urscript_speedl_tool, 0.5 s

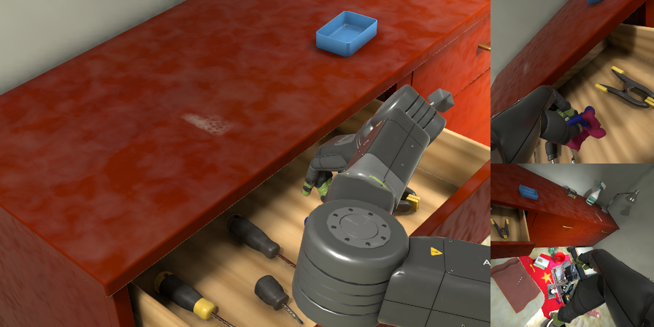R 553 470 768, 0 100 0, -4 0 100, 96, tips 15 -12 123, 21 106 124, 4 106 125, -13 107 122, -28 104 102. L 115 770 879, 0 100 0, 68 0 -73, 1, tips 16 -32 125, 23 -47 125, 4 -49 125, -12 -47 121, -28 -89 109. Camera 1466, -3 62 78, 100 5 0

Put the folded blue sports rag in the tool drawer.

speedl(in_tool([0.000, 0.000, 0.000, 0.00, 0.00, 0.00]), a=5) # right
rq_move(0) # right
set_thumb([0.000, 0.000, 0.000]) # right
set_index([0.000, 0.000, 0.000]) # right
set_middle([0.000, 0.000, 0.000]) # right
set_ring([0.000, 0.000, 0.000]) # right
set_little([0.000, 0.000, 0.000]) # right
speedl(in_tool([0.002, 0.025, 0.099, 0.00, 0.00, 0.00]), a=5) # left
rq_move(255) # left
set_thumb([0.000, 0.000, 0.000]) # left
set_index([0.000, 0.000, 0.000]) # left
set_middle([0.000, 0.000, 0.000]) # left
set_ring([0.000, 0.000, 0.000]) # left
set_little([0.000, 0.000, 0.000]) # left
